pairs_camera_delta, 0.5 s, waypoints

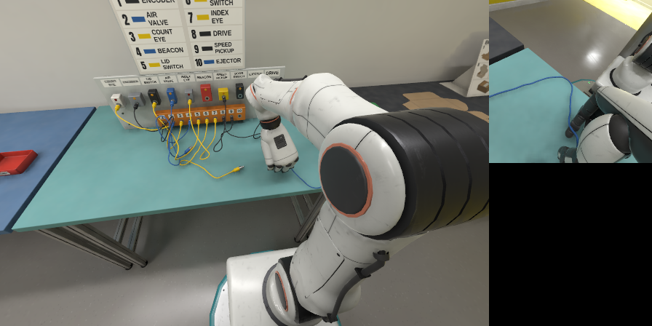R 148 -10 712, 8 31 95, 39 86 -32, 7, tips 21 46 177, 22 87 178, 9 63 104, -14 58 93, -30 56 85. Base. Head -8 49. Camera 1407, 0 -66 -75

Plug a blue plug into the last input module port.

position x=-3 y=-28 z=-17 rotation rx=-2.5 ry=+0.3 rz=-5.4 grip=+1 thumb thumb_x=+0 thumb_y=+0 thumb_z=+0 index index_x=+0 index_y=+0 index_z=+0 middle middle_x=+0 middle_y=-1 middle_z=+1 ring ring_x=+0 ring_y=-1 ring_z=+0 little little_x=+0 little_y=+0 little_z=+0 | base forward=+0 left=+0 turn_left=+0.0 | head pan=+0.1 tilt=+0.0
